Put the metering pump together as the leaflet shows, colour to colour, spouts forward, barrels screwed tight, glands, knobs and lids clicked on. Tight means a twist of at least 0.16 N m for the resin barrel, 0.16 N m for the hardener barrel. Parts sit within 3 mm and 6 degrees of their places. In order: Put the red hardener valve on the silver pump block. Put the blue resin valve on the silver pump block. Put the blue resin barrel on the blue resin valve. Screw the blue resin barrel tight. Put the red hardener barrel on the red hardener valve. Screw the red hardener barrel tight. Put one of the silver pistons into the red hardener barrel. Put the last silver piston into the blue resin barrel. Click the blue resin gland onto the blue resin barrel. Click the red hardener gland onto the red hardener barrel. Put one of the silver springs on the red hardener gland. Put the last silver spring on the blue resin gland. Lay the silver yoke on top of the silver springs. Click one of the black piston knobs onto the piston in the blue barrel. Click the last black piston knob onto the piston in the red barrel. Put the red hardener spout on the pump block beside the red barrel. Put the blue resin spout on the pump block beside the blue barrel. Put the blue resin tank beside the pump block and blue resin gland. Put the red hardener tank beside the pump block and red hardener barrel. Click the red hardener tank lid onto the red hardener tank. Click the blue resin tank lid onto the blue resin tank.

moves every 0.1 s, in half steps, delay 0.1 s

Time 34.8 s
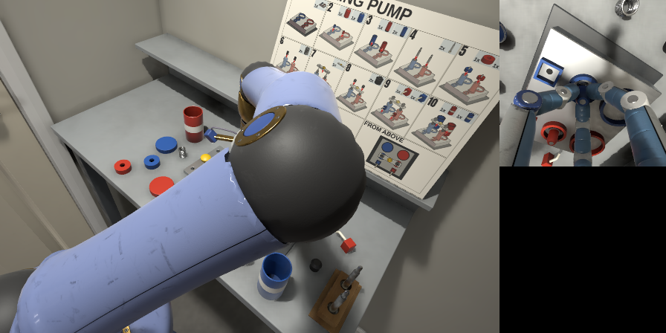C547 R509630362499600500564501577011t500487646i511506646m487507646e509539286

R500502500
R500502500
R500502500
R500502500
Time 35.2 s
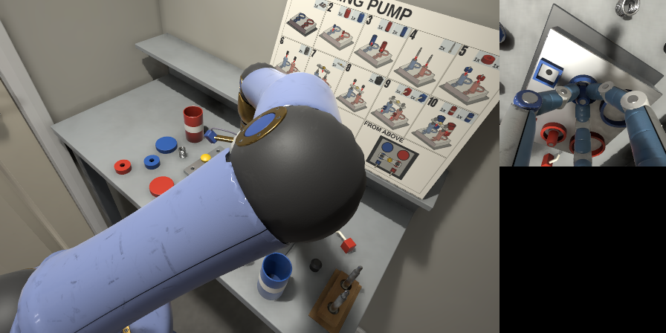C547 R509630362499600500564501577011t500487646i511506646m487507646e509539286

R500504500
hold
R500502500
hold
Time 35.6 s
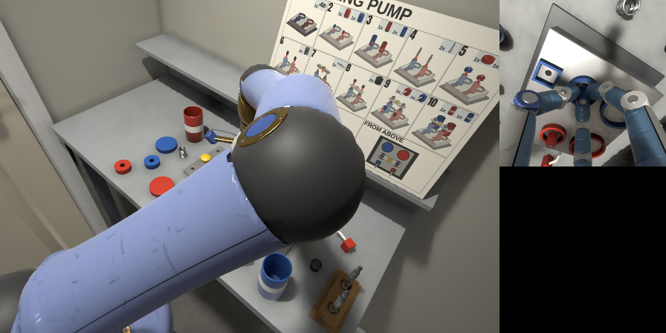C547 R509631362499600500564501577011t500487646i511506646m487507646e509540286

R500502500
hold
R500502500
hold
R500504500
R500500500
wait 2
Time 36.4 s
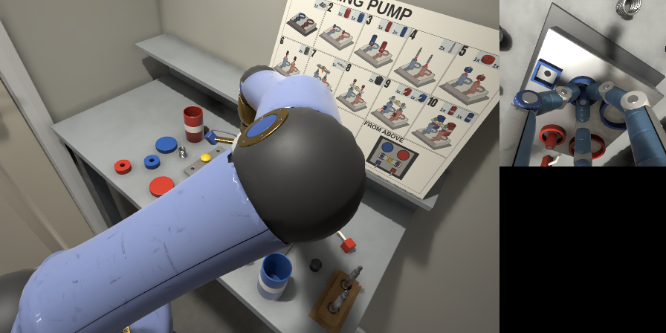C547 R509631362499600500564501577011t500487645i511507646m487507646e509540287

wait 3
Rt500504498i494497497m506497497
Rt500501500i499500500m501500500
Rt500499500i501500500m499500500
Rt500498500i501501500m499501500
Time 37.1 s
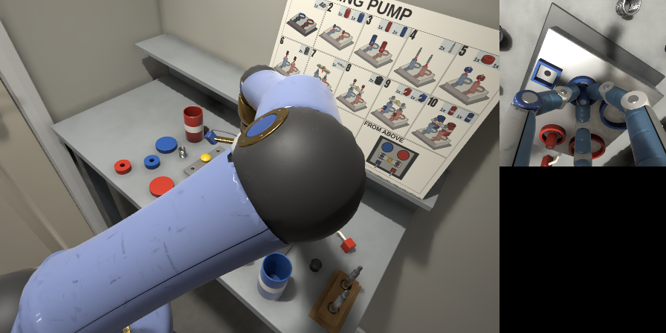C547 R509631362499600500564501577012t500487646i512507646m487508646e509540287

Rt500497500i502501500m498501500
Rt500496500i503501500m498501500
Rt500491501i508504500m493504500
Rt500489502i510505501m492504501
